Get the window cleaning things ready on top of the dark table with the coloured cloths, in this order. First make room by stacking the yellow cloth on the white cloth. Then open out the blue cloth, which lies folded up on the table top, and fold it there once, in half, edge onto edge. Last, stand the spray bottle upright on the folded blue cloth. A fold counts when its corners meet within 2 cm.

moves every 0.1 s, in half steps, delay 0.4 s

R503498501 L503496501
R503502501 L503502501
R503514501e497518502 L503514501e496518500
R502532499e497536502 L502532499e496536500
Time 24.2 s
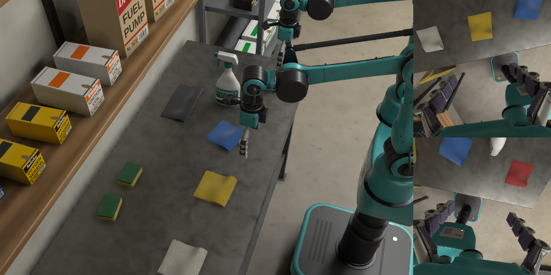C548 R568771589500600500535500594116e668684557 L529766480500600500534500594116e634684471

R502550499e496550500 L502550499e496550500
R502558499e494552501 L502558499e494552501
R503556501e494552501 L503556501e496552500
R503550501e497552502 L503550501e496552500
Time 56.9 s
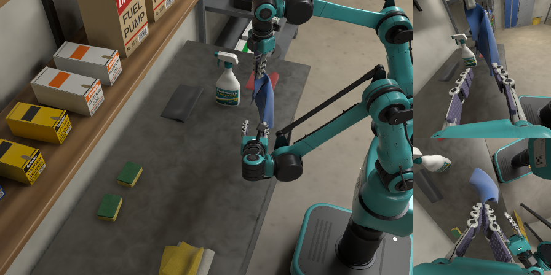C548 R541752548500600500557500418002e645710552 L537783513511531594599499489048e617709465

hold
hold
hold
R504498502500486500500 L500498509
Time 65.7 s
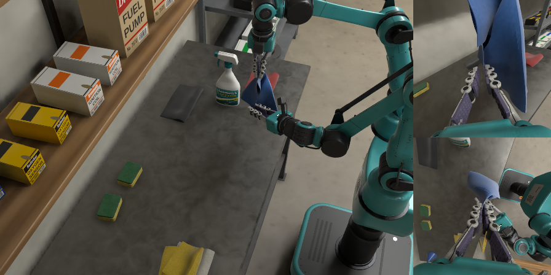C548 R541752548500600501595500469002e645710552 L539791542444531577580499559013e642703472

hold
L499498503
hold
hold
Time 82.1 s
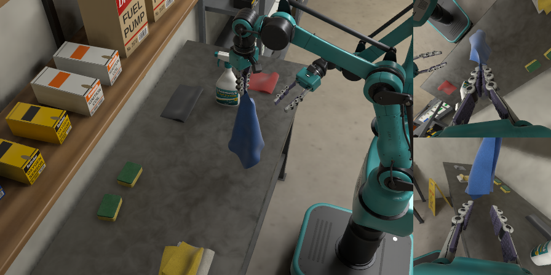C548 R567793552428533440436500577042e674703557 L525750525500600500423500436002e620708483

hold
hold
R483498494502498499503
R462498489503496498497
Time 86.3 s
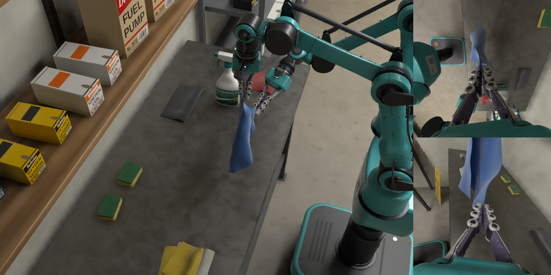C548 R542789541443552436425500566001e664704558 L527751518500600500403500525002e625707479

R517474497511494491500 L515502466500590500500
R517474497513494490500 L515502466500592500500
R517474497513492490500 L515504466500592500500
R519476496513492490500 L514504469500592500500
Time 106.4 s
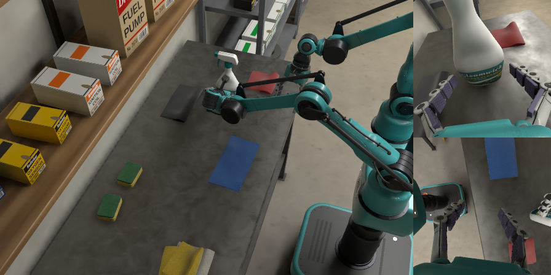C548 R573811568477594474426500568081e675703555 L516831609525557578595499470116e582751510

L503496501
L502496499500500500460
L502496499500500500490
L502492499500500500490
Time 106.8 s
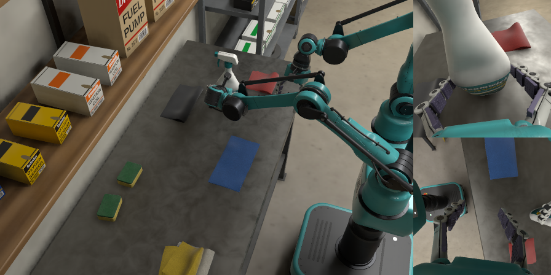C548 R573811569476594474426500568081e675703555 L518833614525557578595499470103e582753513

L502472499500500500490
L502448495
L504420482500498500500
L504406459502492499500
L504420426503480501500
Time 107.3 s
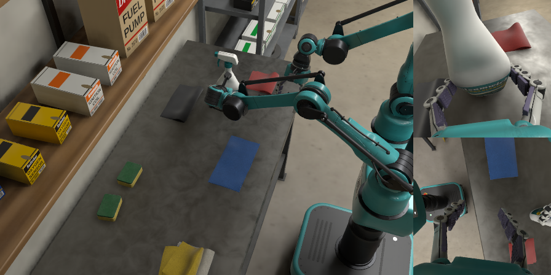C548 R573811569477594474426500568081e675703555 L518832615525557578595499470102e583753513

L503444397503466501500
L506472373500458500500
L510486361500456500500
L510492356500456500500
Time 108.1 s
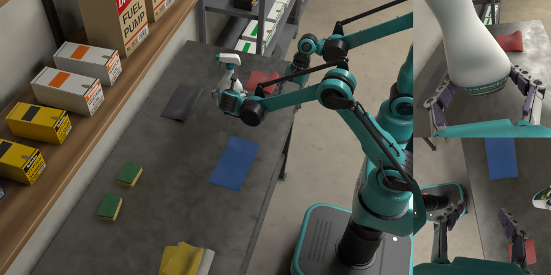C548 R573811568477594474426500568081e675703555 L519816586499556583600500501102e597725495

L507494354498454501500
L507496354498454501500
L507498358500456500500
L507512379500460500500
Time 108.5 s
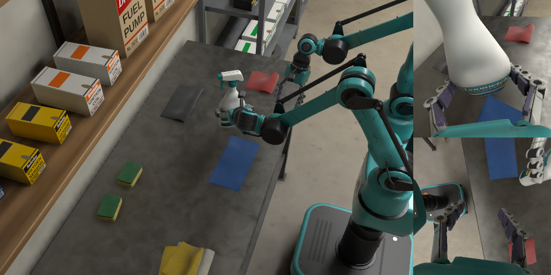C548 R573811568477594474426500568081e675703555 L520816561477557579596499529102e607715485

L505526403500466500500
L505544435497478499500
L504552463
L504552482
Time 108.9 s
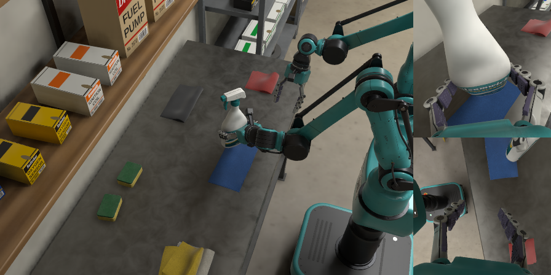C548 R573811568477594474426500568081e675703555 L520817536457556570585499553102e614710477

L502546492
L502528496
hold
hold
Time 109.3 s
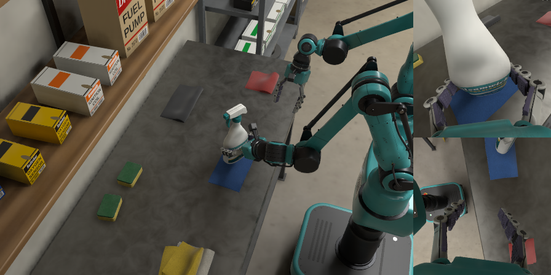C548 R573811568477594474426500568081e675703555 L521826528450557565579499561102e608713477

hold
hold
hold
hold
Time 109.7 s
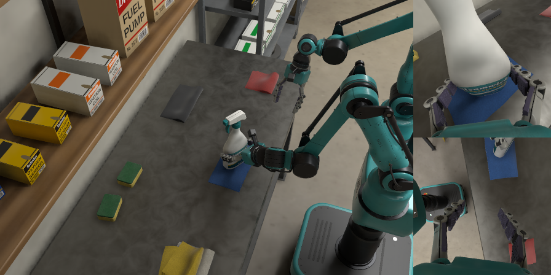C548 R573811568477594474426500568081e675703555 L521831527450557565579499561102e604716477

L503494501
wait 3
L504494500
L504498500
L504502500
L502504499
L502502499
L502502499
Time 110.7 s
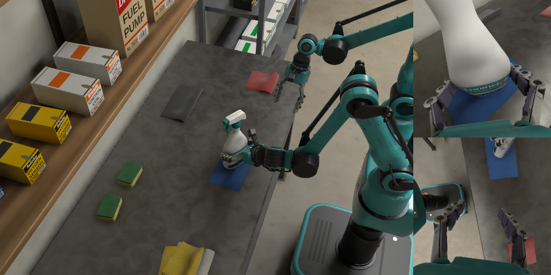C548 R573811568477594474426500568081e675703555 L521831528450557565579499561102e603716478

L504502500
L503494498
hold
L502494499
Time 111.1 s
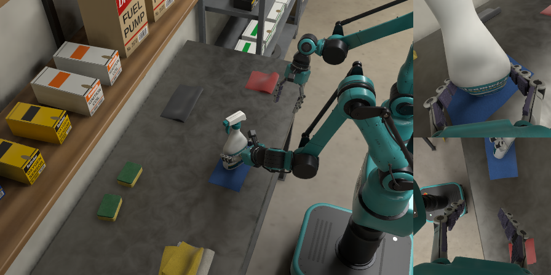C548 R573811568477594474426500568081e675703555 L521832528450557565579499561102e602717478

hold
hold
L503494501
L503496501501500502514
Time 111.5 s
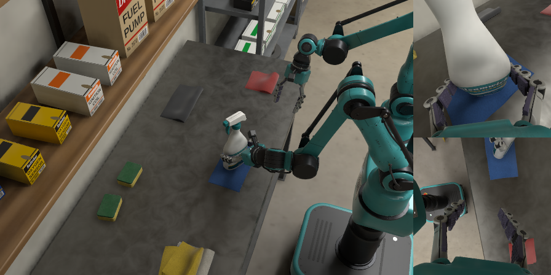C548 R573811568477594474426500568081e675703555 L521832528451557565579499561102e602717478

hold
hold
hold
hold
L510492490
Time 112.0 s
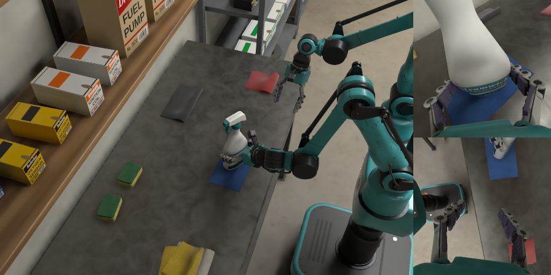C548 R573811568477594474426500568081e675703555 L521832528450557565579499561112e602717478

L523486475
L535478460
L543472450
L545466445
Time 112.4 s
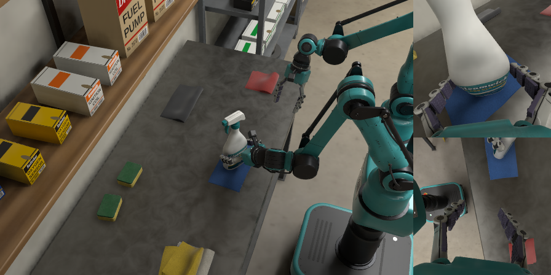C548 R573811568477594474426500568081e675703555 L521832527450557565579499561116e602717478

L545460442
L547454441
L547448441
L542452448
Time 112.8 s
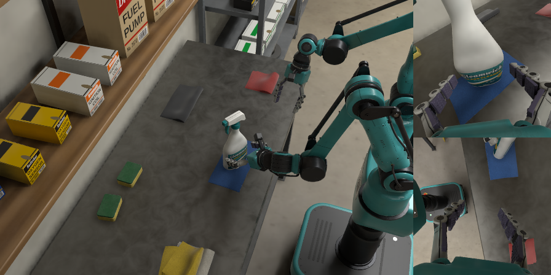C548 R573811568477594474426500568081e675703555 L528828519450557565579499561116e608713473

L533460461
L521476476
hold
hold
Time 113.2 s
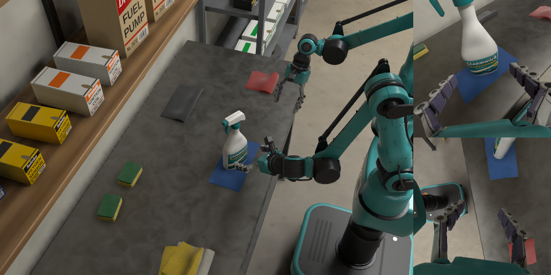C548 R573811568477594474426500568081e675703555 L535820509450557565579499561116e622707469

hold
L503496501
hold
hold
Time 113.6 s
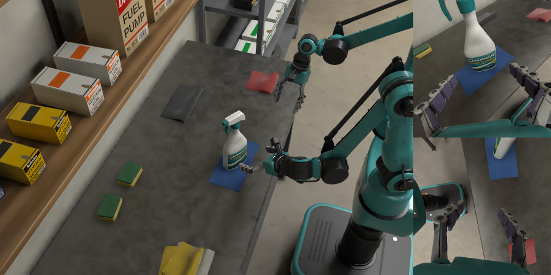C548 R573811568477594474426500568081e675703555 L538817506450557565579499561116e627705468

hold
hold
hold
hold
hold
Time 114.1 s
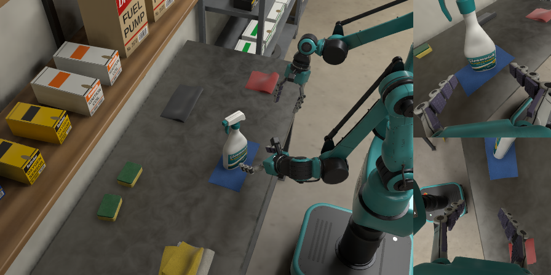C548 R573811568477594474426500568081e675703555 L538817506450557565579499561116e627705468

hold
hold
hold
hold
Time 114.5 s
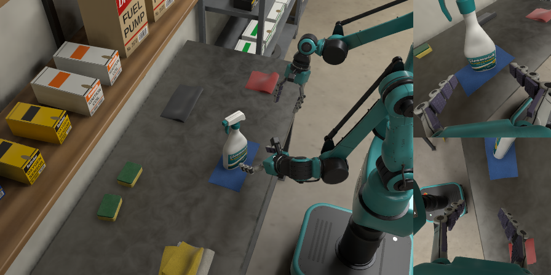C548 R573811568477594474426500568081e675703555 L538817506450557565579499561116e627705468

hold
hold
hold
hold
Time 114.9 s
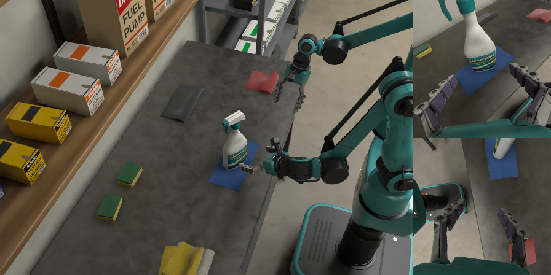C548 R573811568477594474426500568081e675703555 L538817506450557565579499561116e627705468

done
